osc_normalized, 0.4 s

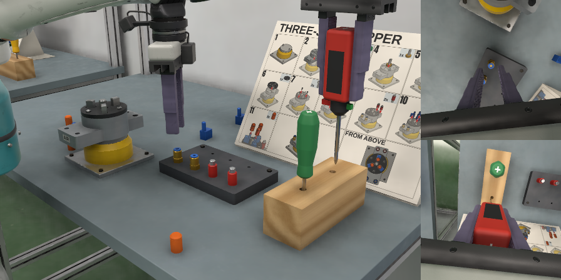R 579 -339 212, 0 -1 -100, -25 97 -1, 42. L 427 -56 102, 0 -2 -100, 65 76 -2, 31. Base. Camera 53 -853 414, 46 81 -37, 86 -50 -3

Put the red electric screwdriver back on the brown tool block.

[0.000, -0.002, -0.004, 0.000, 0.000, 0.000, 0.50, 0.006, -0.012, -0.164, 0.035, -0.005, -0.113, 0.52, 0.000, 0.000, 0.000]
